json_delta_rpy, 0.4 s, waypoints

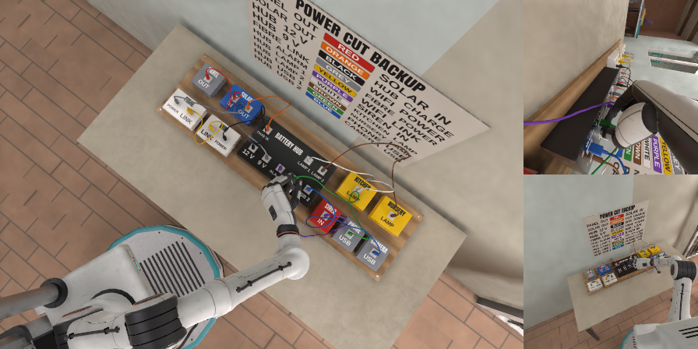R 761 84 102, 80 32 -50, -37 93 -1, 2, tips 24 49 176, 26 80 178, 9 64 89, -15 61 79, -31 59 72. Base. Camera 592 -3 1277, 7 13 -99, 86 -51 0

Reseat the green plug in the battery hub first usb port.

{"arm": {"position": {"x": 0.3, "y": 0.3, "z": 3.4}, "rotation": {"roll": 0.1, "pitch": 0.0, "yaw": 0.0}, "grip": 0.00, "thumb": {"thumb_x": 7.6, "thumb_y": 25.3, "thumb_z": -9.2}, "index": {"index_x": 2.0, "index_y": -25.7, "index_z": -11.0}, "middle": {"middle_x": 0.0, "middle_y": 0.0, "middle_z": -0.1}, "ring": {"ring_x": 0.4, "ring_y": 0.0, "ring_z": 0.2}, "little": {"little_x": 0.7, "little_y": -0.1, "little_z": 0.0}}, "base": {"forward": -0.2, "left": -0.1, "turn_left": 0.0}}
